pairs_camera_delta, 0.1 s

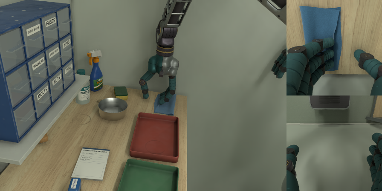R 748 -105 1162, -7 87 49, -99 -13 10, 202, tips 0 -119 232, 37 116 235, 0 116 235, -37 116 235. L 86 3 1305, -7 87 49, -99 -13 10, 57, tips 0 73 232, 37 -12 234, 0 -13 235, -37 -12 234. Camera 669, 7 -87 -49

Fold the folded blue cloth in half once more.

R: position x=+0 y=+0 z=+0 rotation rx=+0.1 ry=+0.0 rz=+0.1 | L: position x=+1 y=-8 z=-4 rotation rx=+0.5 ry=+0.3 rz=+0.5 grip=-1 thumb thumb_x=+0 thumb_y=+0 thumb_z=+0 index index_x=+0 index_y=-1 index_z=+1 middle middle_x=+0 middle_y=+0 middle_z=+0 ring ring_x=+0 ring_y=-1 ring_z=+1
